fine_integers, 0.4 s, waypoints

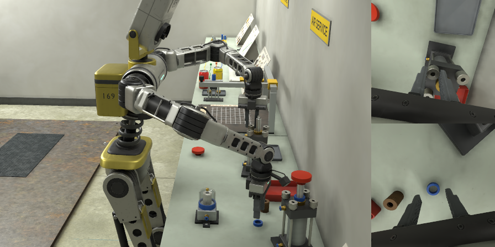R 476 -295 54, 0 0 -100, -28 -96 0, 50. L 454 147 195, 0 0 -100, 99 -13 0, 24. Base. Camera 388 -1694 865, -10 93 -34, 99 11 0
47594,-29452,5402,-31074,4438,-46,4978,45355,14726,19527,-23564,-20776,69,2441,0,0,0

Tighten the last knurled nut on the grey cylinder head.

47586,-29444,5384,-31074,4437,-44,4978,45386,14812,19564,-30100,-8985,41,6,2,0,0
